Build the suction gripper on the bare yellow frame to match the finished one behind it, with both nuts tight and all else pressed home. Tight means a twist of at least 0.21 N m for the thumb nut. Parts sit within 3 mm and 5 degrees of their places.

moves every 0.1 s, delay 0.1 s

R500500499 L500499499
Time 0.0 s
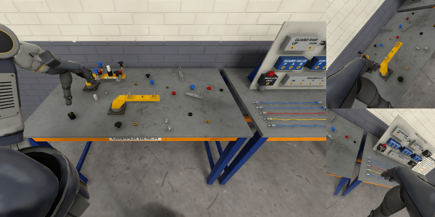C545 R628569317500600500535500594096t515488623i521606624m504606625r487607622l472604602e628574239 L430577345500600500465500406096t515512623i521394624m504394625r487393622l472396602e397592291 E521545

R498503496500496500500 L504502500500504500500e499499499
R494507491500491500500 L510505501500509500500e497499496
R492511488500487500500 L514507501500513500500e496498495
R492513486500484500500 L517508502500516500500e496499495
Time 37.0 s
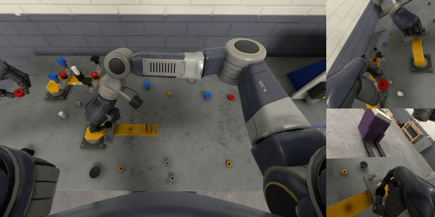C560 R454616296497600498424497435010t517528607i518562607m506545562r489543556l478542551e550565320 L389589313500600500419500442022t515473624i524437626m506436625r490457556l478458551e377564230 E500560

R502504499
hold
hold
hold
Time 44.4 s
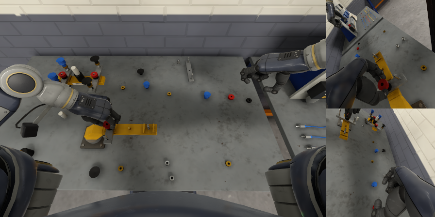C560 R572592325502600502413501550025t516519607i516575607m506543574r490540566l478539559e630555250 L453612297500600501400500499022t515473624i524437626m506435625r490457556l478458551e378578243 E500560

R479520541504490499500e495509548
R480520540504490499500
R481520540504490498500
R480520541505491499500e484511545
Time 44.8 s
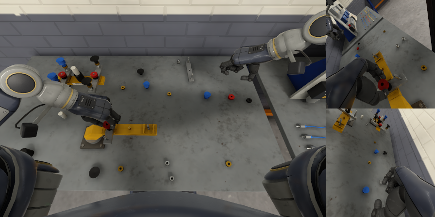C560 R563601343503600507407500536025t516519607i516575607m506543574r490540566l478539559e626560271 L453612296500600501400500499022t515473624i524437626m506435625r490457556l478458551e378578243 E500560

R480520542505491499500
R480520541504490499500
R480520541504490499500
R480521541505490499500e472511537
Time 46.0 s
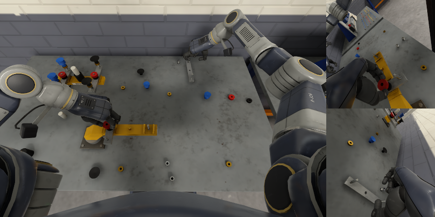C561 R539628393499597523400500496025t516519607i516575607m506543574r490540566l478539559e585572312 L454612296500600501400500499022t515473624i523437625m506435625r490457556l478458551e378578242 E500560

hold
hold
hold
hold
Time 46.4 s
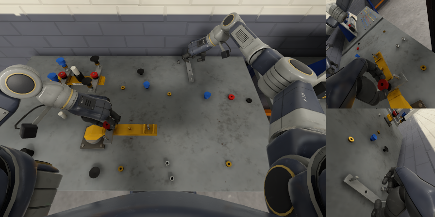C561 R538630395498597524400500495025t516519607i516575607m506543574r490540566l478539559e583573313 L453612296500600501400500499022t515473624i523437625m506435625r490457556l478458551e378578242 E500560

Rt501498504i500503506m500500504
Rt503491513i501513515m499502521
Rt501480517i503523517m498522542
Rt497473512i505524510m500555545
Rt497478504i505513503m501554529
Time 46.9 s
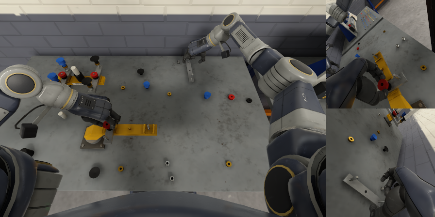C561 R538630395498597524400500495054t518505622i518595625m505553608r490540566l478539559e583573313 L453612296500600501400500499022t515473624i523437625m506435625r490457556l478458551e378578242 E500560

Rt498489499i505506499m502540508
Rt500496499i503503499m501518499
hold
hold
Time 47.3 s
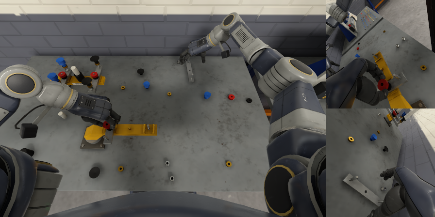C561 R538630395498597524400500495096t515488623i524605624m506605625r490540566l478539559e583573313 L453612296500600501400500499022t515473624i523437625m506435625r490457556l478458551e378578242 E500560

R500501499t500502501i500497501m500498500
R499503498t500510501i500486501m500489500 Lt500492499i500505499
R499505498t500512501i500485501m500487500
R499507498t500513501i500488500m500488500
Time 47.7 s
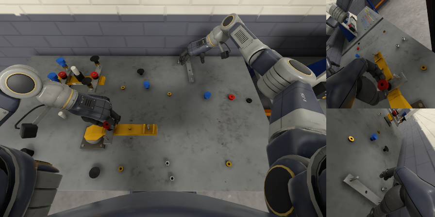C561 R538631395498597524400500495085t515495624i523593626m506597625r490540566l478539559e582574313 L453612296500600501400500499022t514473625i524437626m506435625r490457556l478458551e378578242 E500560

R499508498i500489499m500488500
R499509497500499499500i500488500m500488500
R499510497t499502498i500489500m500488500
R498512497t499507499i500495500m500495500
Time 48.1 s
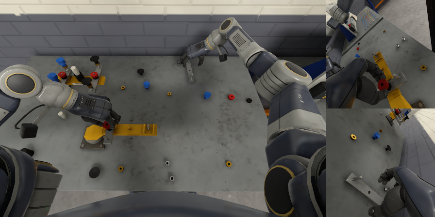C561 R538635394499597524400500494064t515504625i523581625m506584625r490540566l478539559e581575313 L453612296500600501400500499022t514473625i524437626m506435625r490457556l478458551e378578242 E500560

R499512498t500509499i500497500m500495500
R499512498t500511500
R500513498t500502500i500497500m500496500
R500513498t500502500i500497500m500497500 Lt501491498
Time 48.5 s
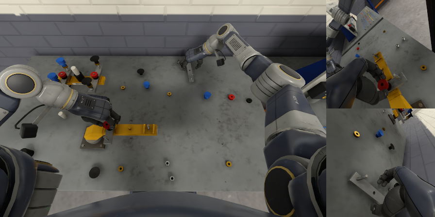C561 R537641394499597524400500494048t515514624i523577625m506578625r490540566l478539559e580578313 L453612296500600501400500499022t514473625i524437626m506435625r490457556l478458551e378578242 E500560

R500509499t500508500i500489500m500490500
R500504499t500512500i500488500m500488500
Rt500512500i500488500m500488500
R501500498t500511500i500495500m500495500
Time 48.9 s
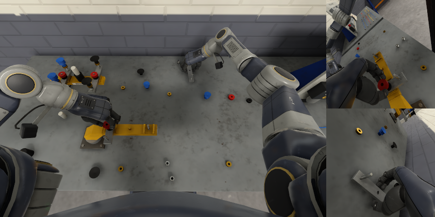C561 R537644394499597524400500494026t515524624i524565626m506565625r490540566l478539559e578580313 L453612296500600501400500499022t514473625i524437626m506435625r490457556l478458551e378578242 E500560

Rt500510500i500501500m500495500
Rt500502499i500497499m500498499
Rt501508497i499493498m500495497r500500498l501500498
Rt502513495i499489497m500491496r500500497
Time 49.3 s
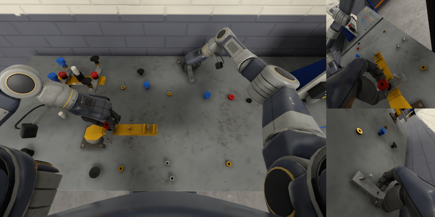C560 R537644394499597524400500494023t515526625i524563625m506564625r490540565l478539559e578580313 L453612296500600501400500499022t514473625i524437626m506435625r490457556l478458551e378578242 E500560

R501497498t502516495l501500497
R501492498t502517495i499490497r500500497e503494501
R500486499r500500497l501500498e504491501
R500482499m499492497l501500498e504491501
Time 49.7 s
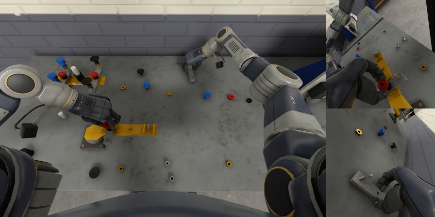C561 R537642394499597524400500494021t515527624i524562625m507563625r490540562l479539556e579578313 L453612296500600501400500499022t514473625i524437626m506435625r490457556l478458551e378578242 E500560

R500479498r500500497l500500498
R501480498
R501485498t502516496r500501497l500500498
R500490498500500501500
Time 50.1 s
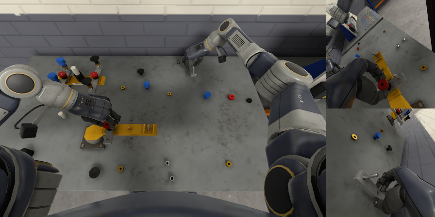C561 R537635394499597524400501494020t515527624i524563625m506561624r490540559l479539554e582575313 L453612296500600501400500499022t514473625i524437626m506435625r490457556l478458551e378578242 E500560

R500495499
Rm500495498r500501498l500501499
hold
hold
